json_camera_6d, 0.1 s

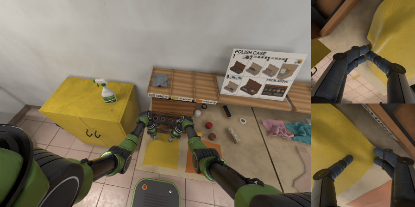R 153 290 1018, 0 60 80, 80 -48 36, 42, tips 0 -30 145, 12 29 147, -12 29 147. L -25 260 1001, 1 57 82, 59 66 -46, 0, tips 0 15 144, 12 3 145, -12 1 145. Base. Camera 1811, 0 -59 -80
{"right": {"position": [0.153, 0.290, 1.018], "rotation": [-0.595, -0.647, 0.477, 0.804, -0.477, 0.356], "gripper": 0.042, "thumb": [0.000, -0.030, 0.145], "index": [0.012, 0.029, 0.147], "middle": [-0.012, 0.029, 0.147]}, "left": {"position": [-0.025, 0.260, 1.001], "rotation": [0.806, -0.492, 0.329, 0.592, 0.662, -0.460], "gripper": 0.000, "thumb": [0.000, 0.015, 0.144], "index": [0.012, 0.003, 0.145], "middle": [-0.012, 0.001, 0.145]}, "base": [0.000, 0.000, 0.000]}

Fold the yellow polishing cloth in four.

{"right": {"position": [0.153, 0.292, 1.021], "rotation": [-0.594, -0.647, 0.477, 0.804, -0.478, 0.354], "gripper": 0.042, "thumb": [0.000, -0.030, 0.145], "index": [0.012, 0.029, 0.146], "middle": [-0.012, 0.030, 0.146]}, "left": {"position": [-0.024, 0.260, 1.001], "rotation": [0.806, -0.493, 0.328, 0.592, 0.662, -0.460], "gripper": 0.000, "thumb": [0.000, 0.008, 0.142], "index": [0.012, 0.008, 0.143], "middle": [-0.012, 0.006, 0.143]}, "base": [0.000, 0.000, 0.000]}
